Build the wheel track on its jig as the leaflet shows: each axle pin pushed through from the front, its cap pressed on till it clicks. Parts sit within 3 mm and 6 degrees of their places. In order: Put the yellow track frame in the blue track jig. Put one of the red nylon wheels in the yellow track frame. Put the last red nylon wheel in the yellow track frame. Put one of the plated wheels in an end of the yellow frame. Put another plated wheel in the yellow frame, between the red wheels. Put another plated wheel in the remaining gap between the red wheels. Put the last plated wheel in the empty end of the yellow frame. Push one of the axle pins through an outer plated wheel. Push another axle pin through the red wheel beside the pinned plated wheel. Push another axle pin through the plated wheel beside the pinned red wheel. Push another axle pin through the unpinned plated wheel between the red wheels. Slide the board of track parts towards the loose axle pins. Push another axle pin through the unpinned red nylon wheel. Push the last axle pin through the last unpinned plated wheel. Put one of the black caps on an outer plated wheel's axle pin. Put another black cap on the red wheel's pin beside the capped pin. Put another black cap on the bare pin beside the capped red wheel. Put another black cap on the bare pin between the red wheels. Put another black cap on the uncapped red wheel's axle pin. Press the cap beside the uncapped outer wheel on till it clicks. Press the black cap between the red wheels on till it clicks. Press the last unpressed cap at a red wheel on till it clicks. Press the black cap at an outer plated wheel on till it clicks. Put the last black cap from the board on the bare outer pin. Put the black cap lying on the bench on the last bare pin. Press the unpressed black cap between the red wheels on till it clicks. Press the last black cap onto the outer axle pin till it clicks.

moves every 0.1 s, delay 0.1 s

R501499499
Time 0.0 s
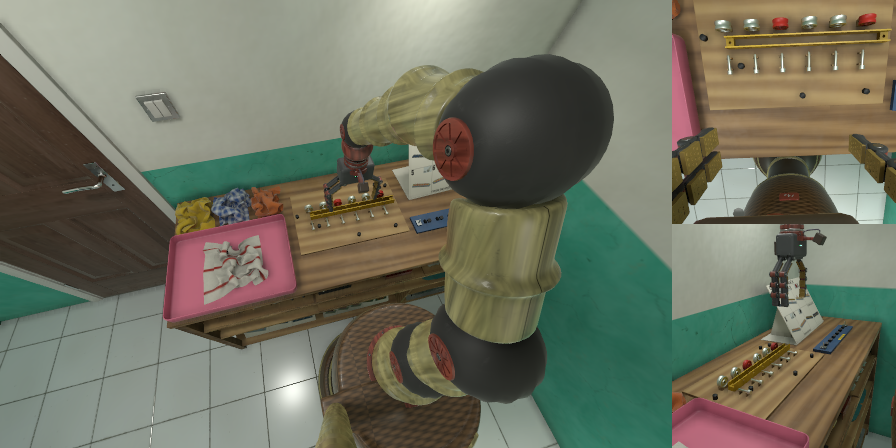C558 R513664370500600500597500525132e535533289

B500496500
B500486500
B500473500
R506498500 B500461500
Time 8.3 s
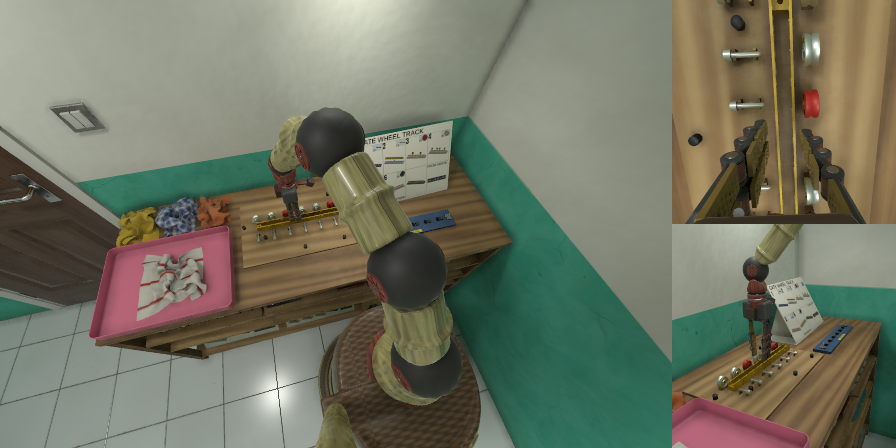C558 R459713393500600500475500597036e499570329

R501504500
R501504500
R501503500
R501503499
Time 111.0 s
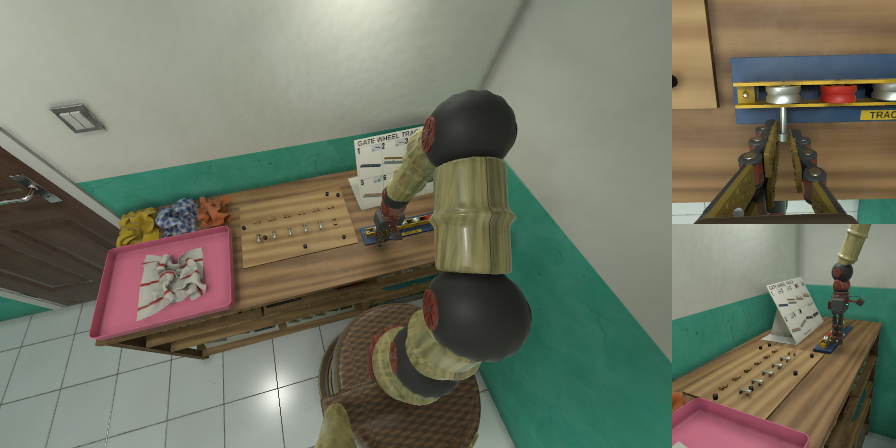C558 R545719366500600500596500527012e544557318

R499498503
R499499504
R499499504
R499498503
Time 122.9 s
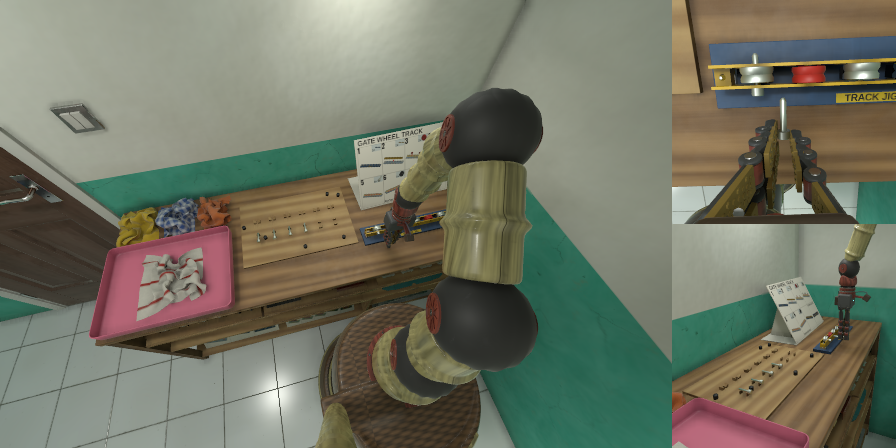C558 R555717363499600499597501526012e550554315

R514504505
R509504504
R504502503
R500501502
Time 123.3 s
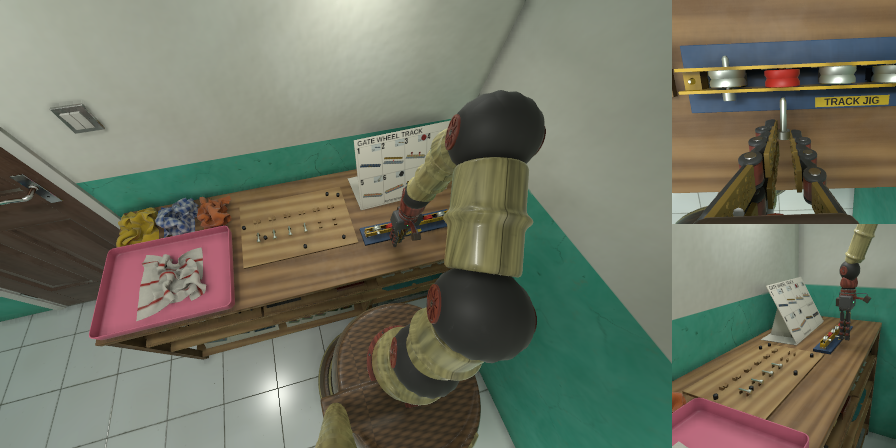C558 R559719365499600499597501525012e552557317

hold
hold
hold
hold
hold
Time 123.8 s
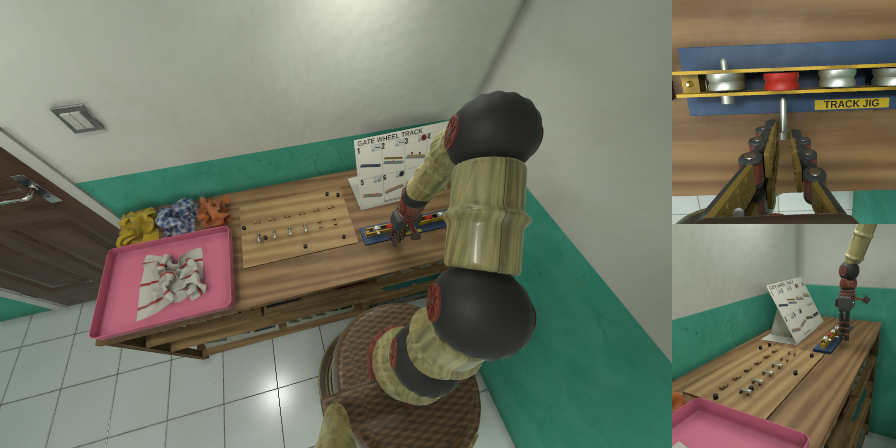C558 R559719366499600500597501526012e552557318

R499499500
hold
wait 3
R500498499500499500500
R500498500500497500500
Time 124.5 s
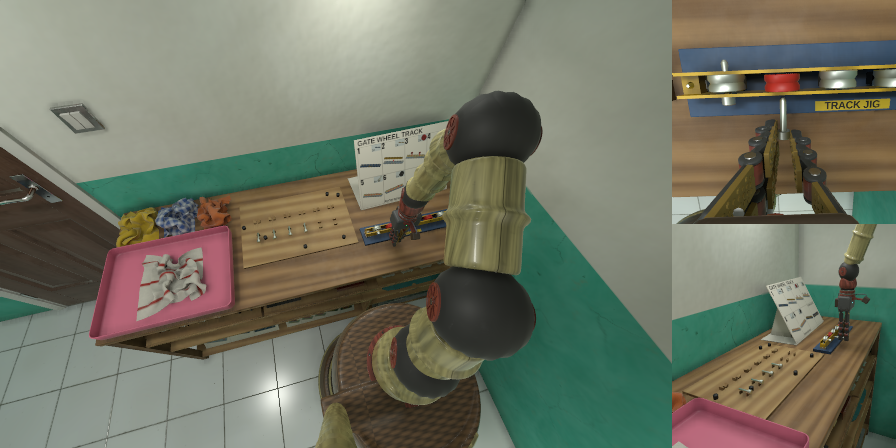C558 R559719366499600500597501526012e552557318

R500498501
R499499501
R499499501
R499498502
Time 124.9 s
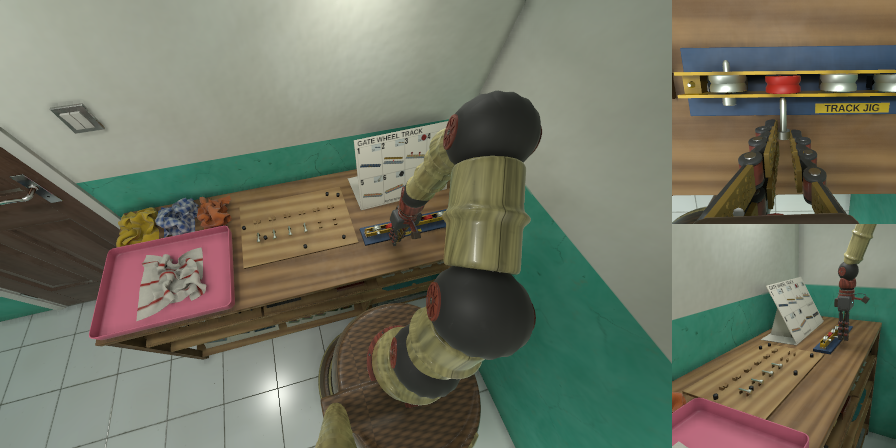C558 R559719367499600499596501528012e552557319

R499498502
R499499502
R499499503
R499498504
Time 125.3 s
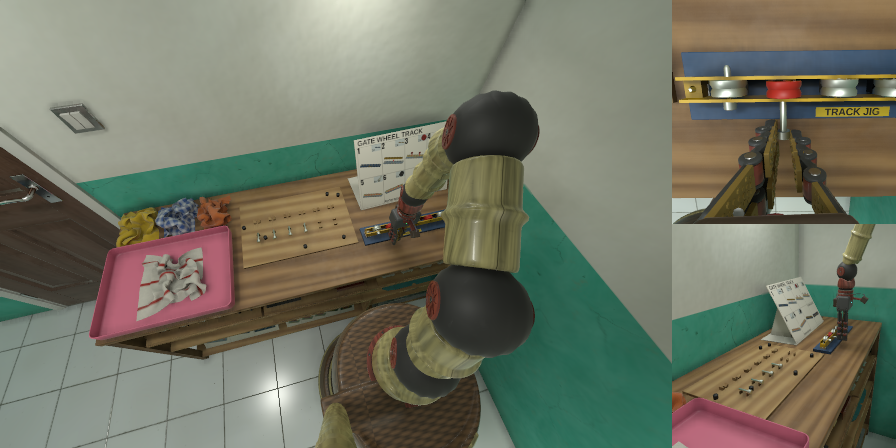C558 R559719368500600499596501528012e552558319

R498499504
R498499504
R499498503
R499498503
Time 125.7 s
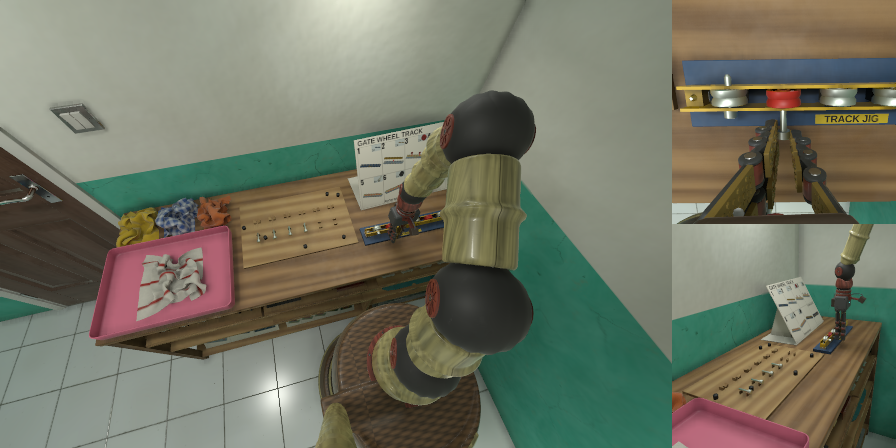C558 R558719370500600499596501528012e551558320

R499498503
R499499503
R499498503501500500500
R499498502
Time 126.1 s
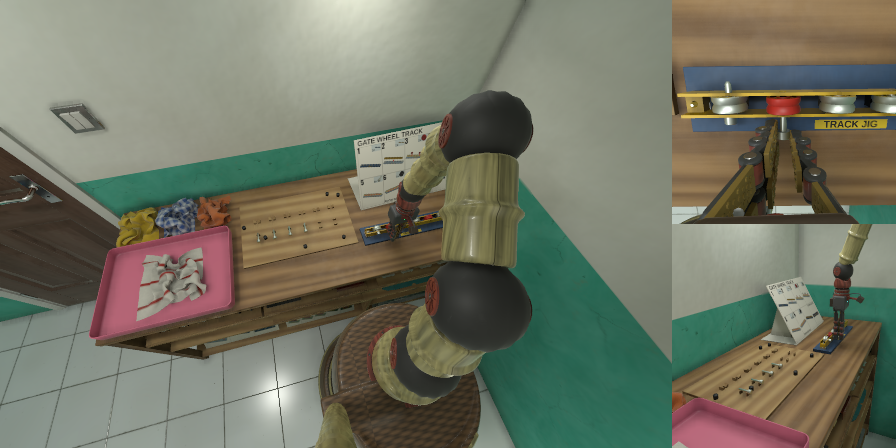C558 R558719372499600499596501528012e551559321

hold
hold
R499498499500500500514
R499498499500500500511
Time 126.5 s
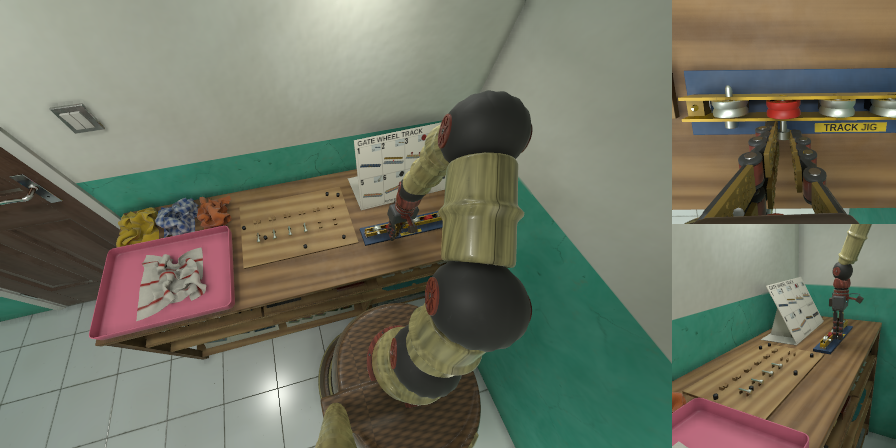C558 R557719372499600500596501528012e551559321

hold
hold
hold
hold
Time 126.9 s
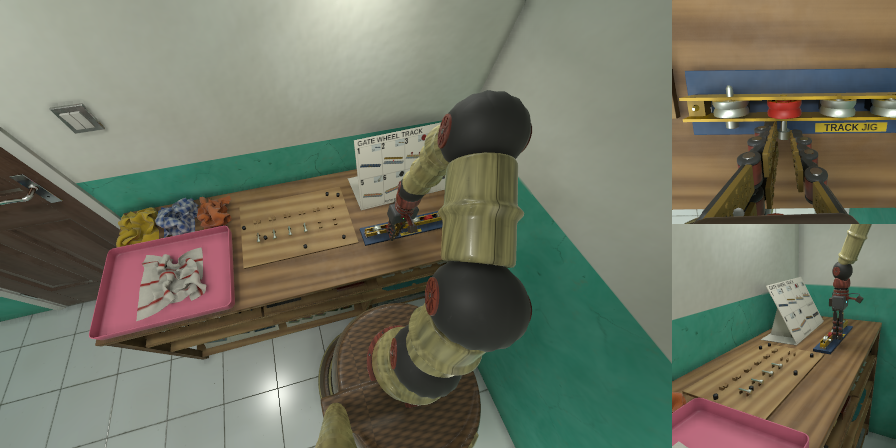C558 R557719372499600500596501528020e551559321

hold
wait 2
R501499497
R501499495
R501498493
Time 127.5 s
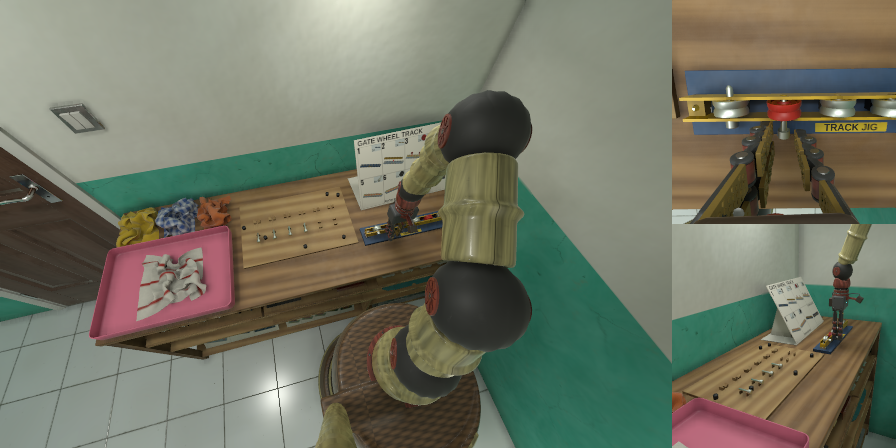C558 R558719372499600500596501528023e551558320

R501499493
R501500493
R501500493
R502499494
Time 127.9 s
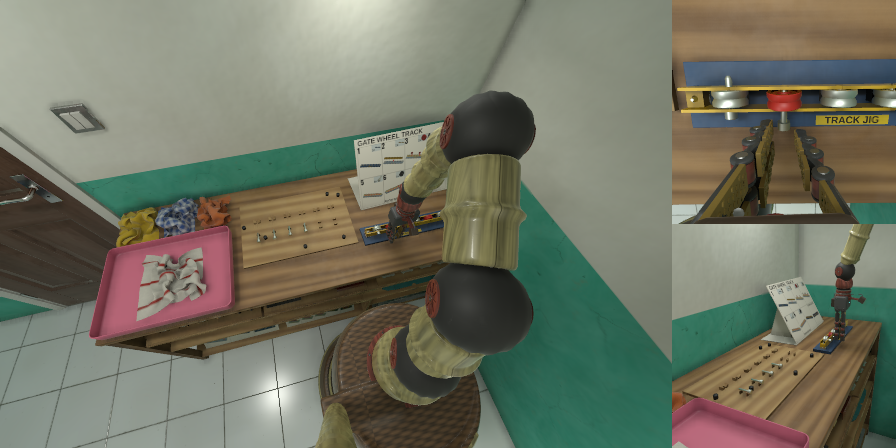C558 R558720369499600500596501528023e551558320

R502500494
R502500494
R502500493
R503499494
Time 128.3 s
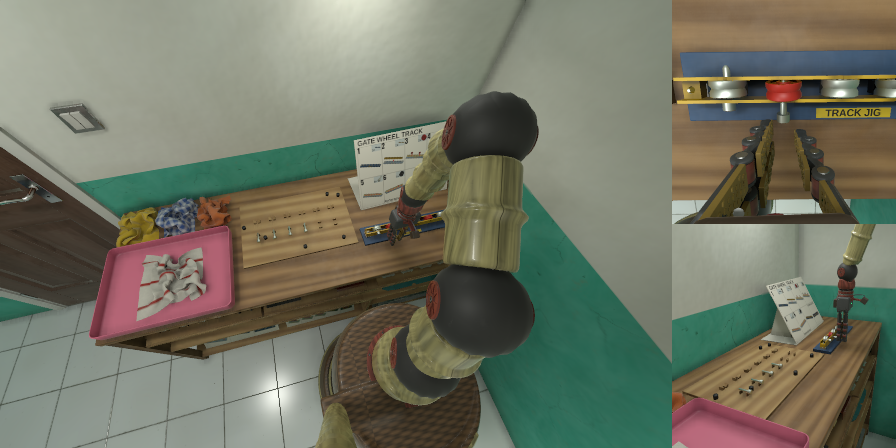C558 R559720367499600500596501528023e552558319

R504499497
R505499499
R506499500
R506499501500501500500
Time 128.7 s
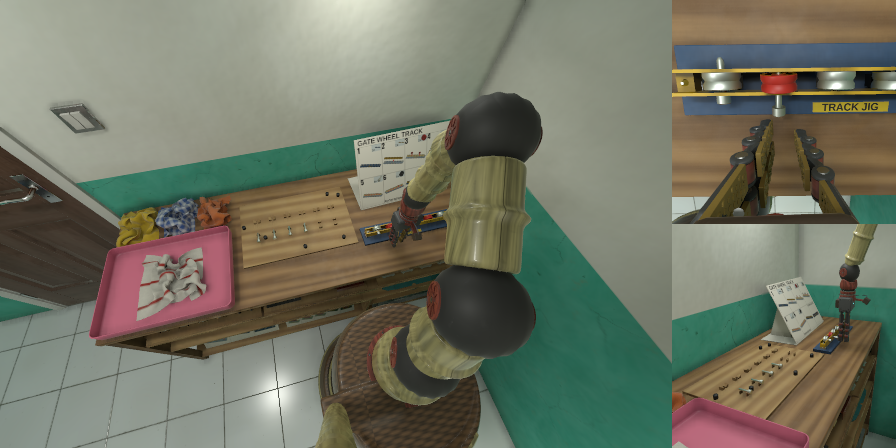C558 R561720366499600500596501528023e553558319

R505498501500503500500
R504498501
R502498502
R500499503
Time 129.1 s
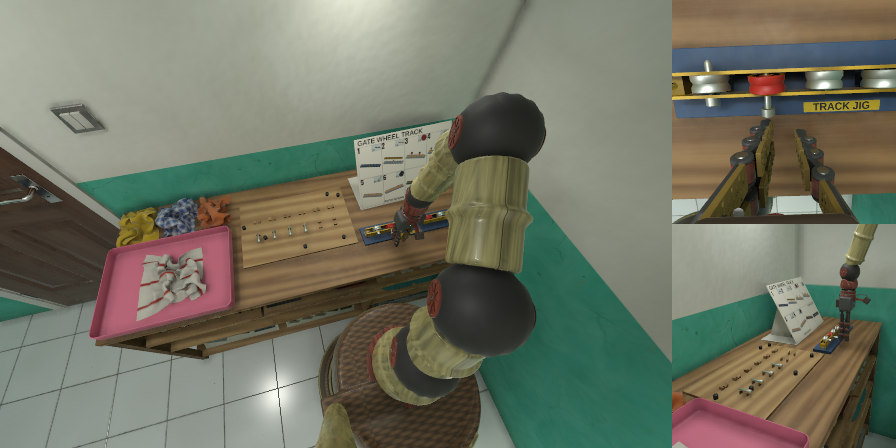C558 R563720367499600500597501525023e554558319

R499499504
R498499504
R498498504
R499498503
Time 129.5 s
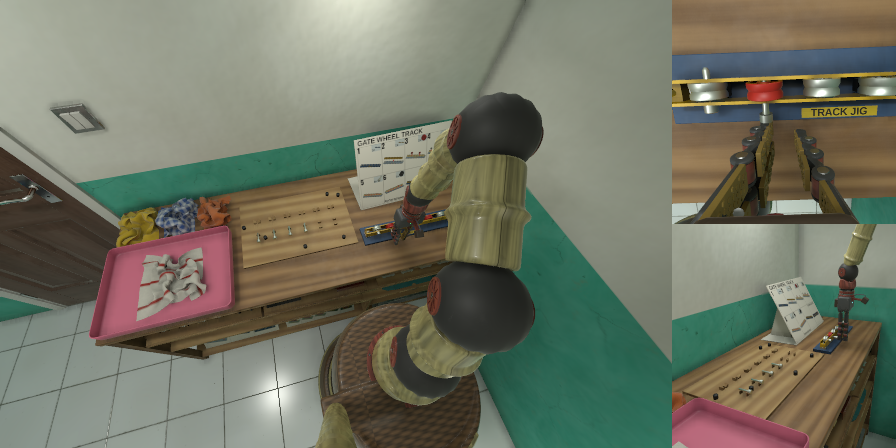C558 R562721369499600500597501526023e554559320

R499498503
R499498502
R499498502
R499499502
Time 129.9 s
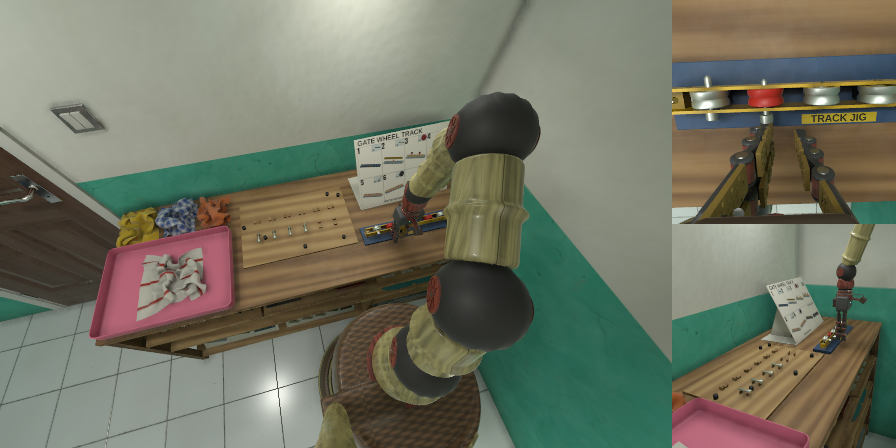C558 R562720371499600500597501525023e554559321

R499499502
R499498501
R499498501
hold
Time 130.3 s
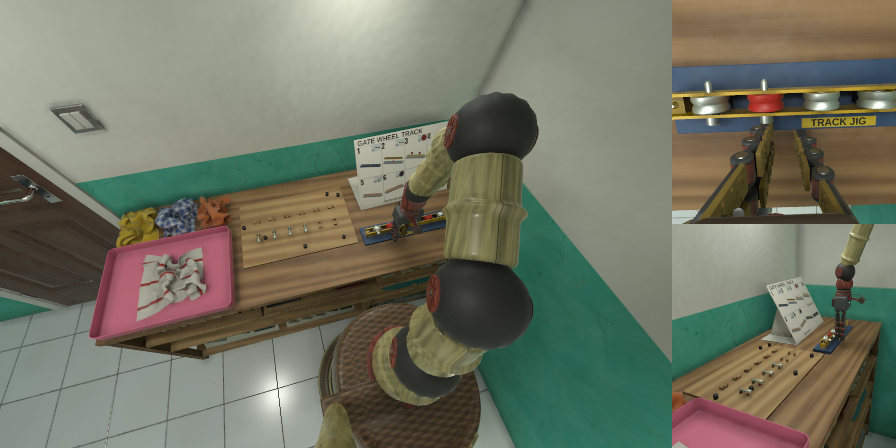C558 R562720372499600500597501525023e554559321

R500499501
hold
hold
R500496496
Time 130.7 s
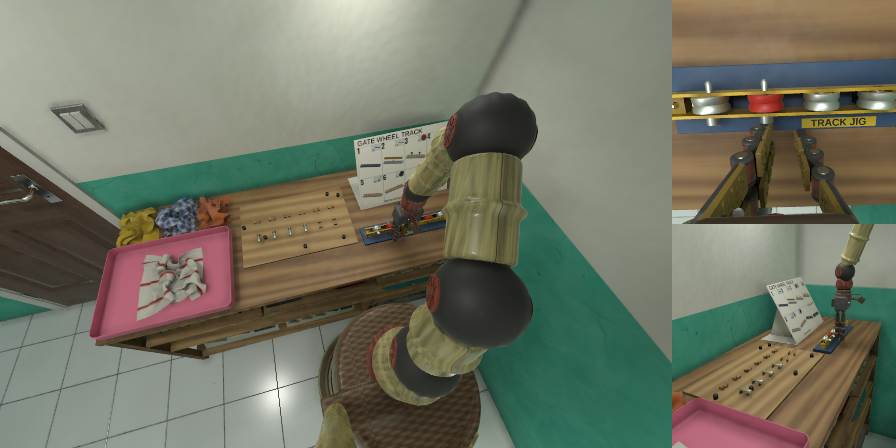C558 R562720372499600500597501526023e554560322

R501493492
R499486489
R495479491
R486476494
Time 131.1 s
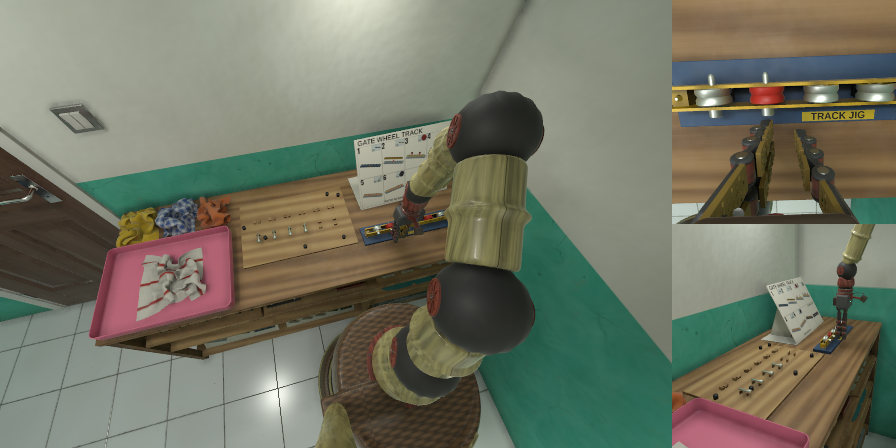C558 R562717369499600500597501526023e553555316

R477477497
R465485501
R457494503
R452499504
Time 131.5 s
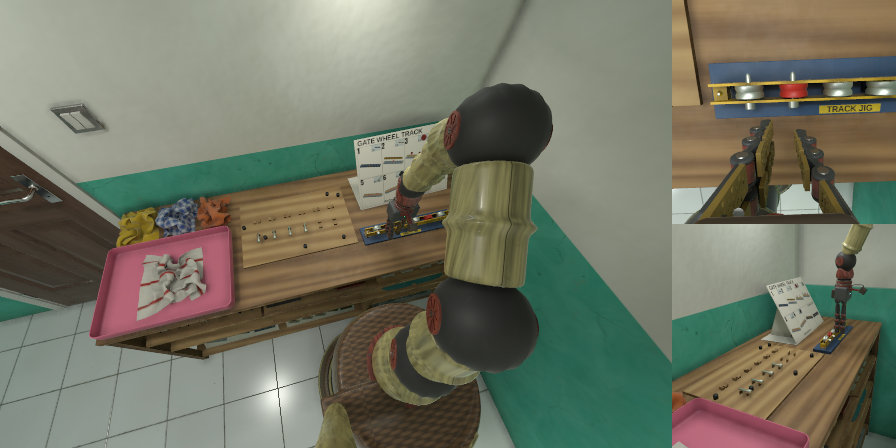C558 R550709369500600500597500526023e545551313

R451500505
R452500504
R453500503
R452500504
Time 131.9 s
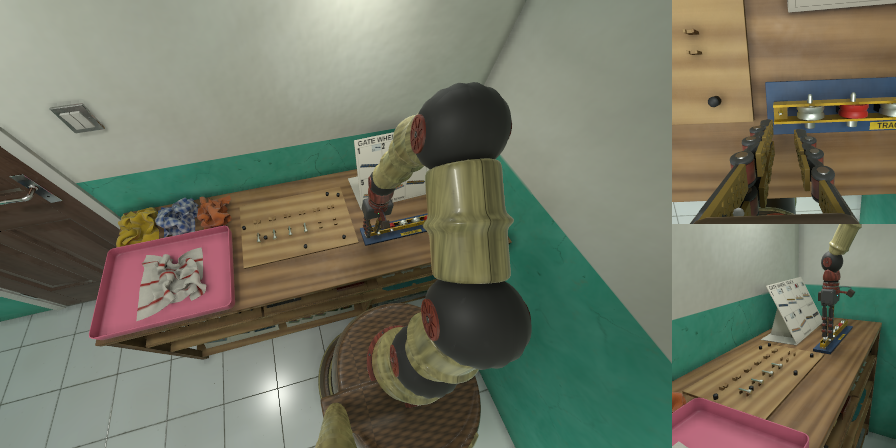C558 R529709371500600500597500525023e535552314

R452500505
R452500505
R452501504
R452500504
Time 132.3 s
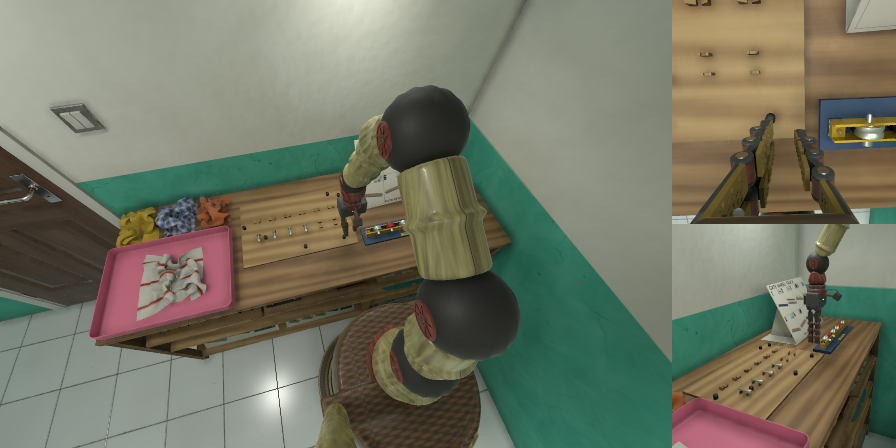C558 R509710373501600500597499525023e524555316

R453499504
R453499505
R453500504
R455500504
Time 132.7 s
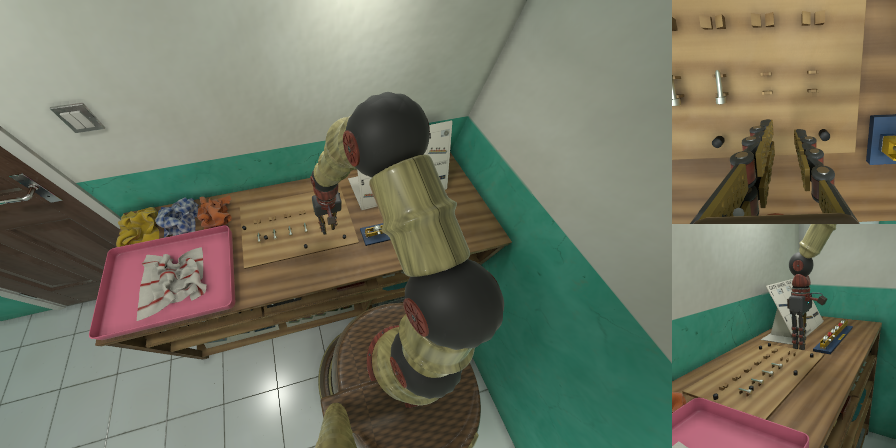C558 R488710375501600500597500525023e514558318

R460502504
R470507503
R480512502
R490516501
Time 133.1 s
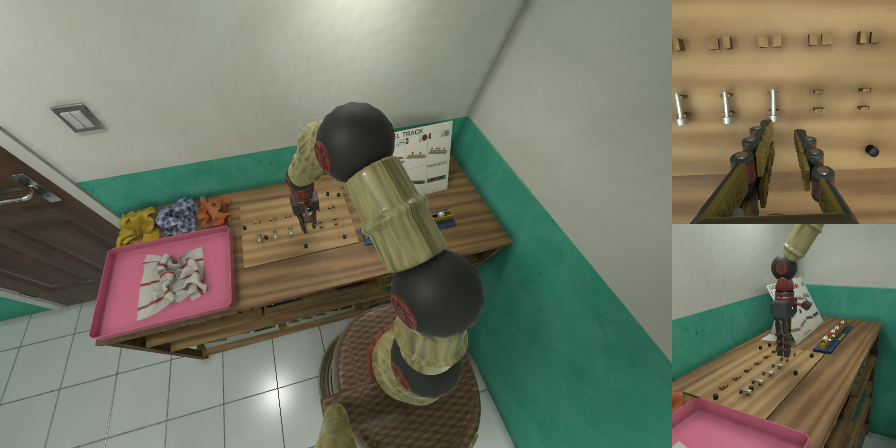C558 R472713377500600500597500525023e506563320

R497519500
R500517500
R502513499
R502508499
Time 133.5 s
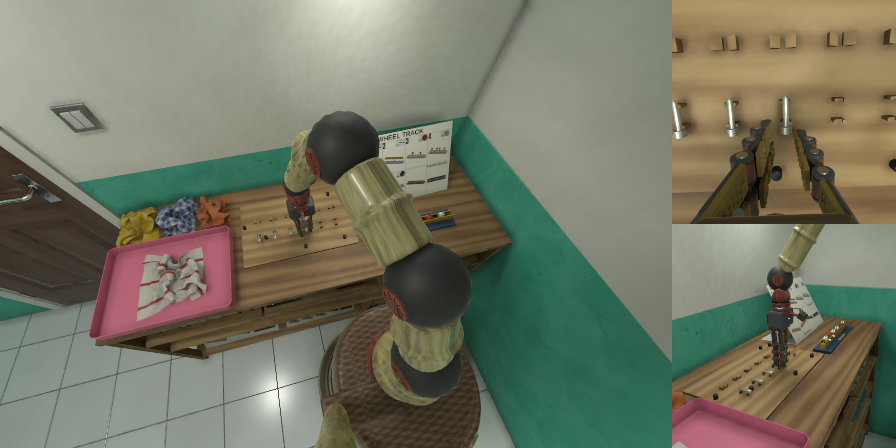C558 R470721377500600500597500526023e504568323

R501505499
hold
hold
hold
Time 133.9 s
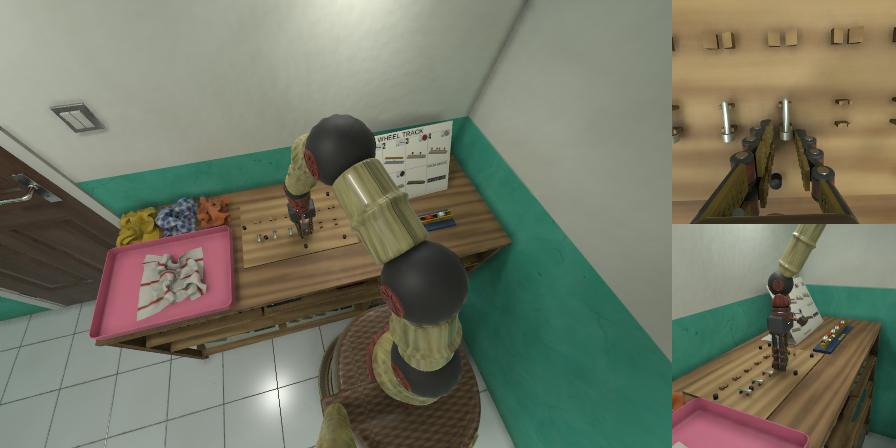C558 R470723377500600500597500526023e503569324

hold
R502498499
R503498500
hold
hold
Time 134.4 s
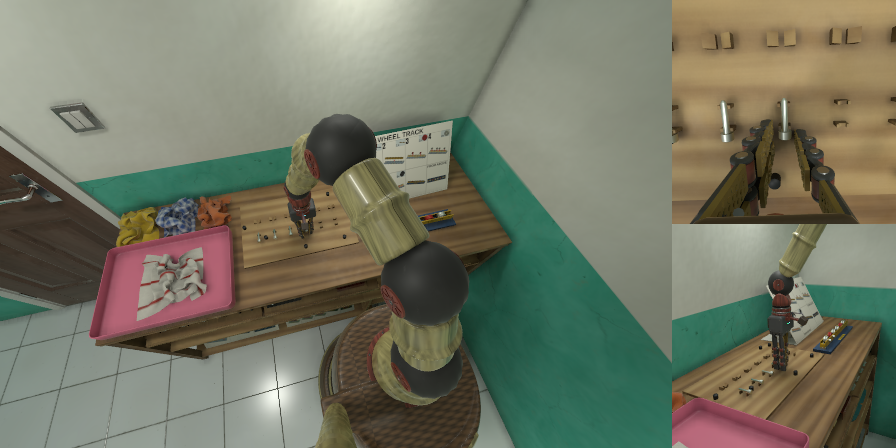C558 R471723378499600500597501526023e503569324

hold
R502498499500500500484
hold
hold
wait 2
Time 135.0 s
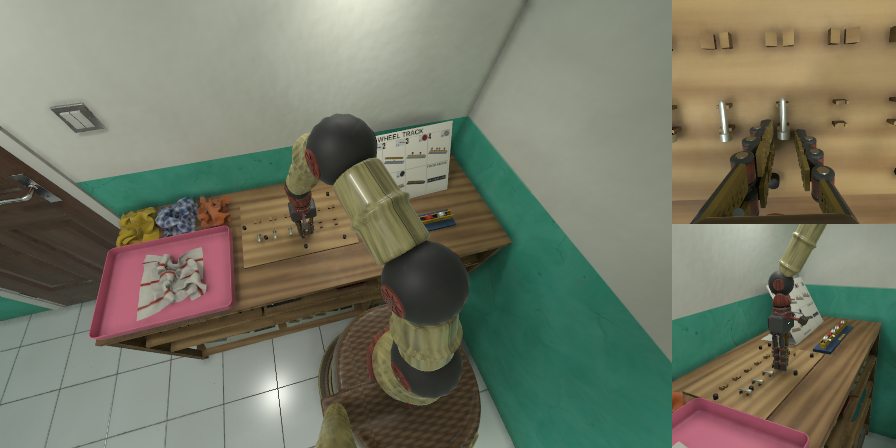C558 R471723378500600500597500525020e504569324

hold
hold
R502496499
R502493499
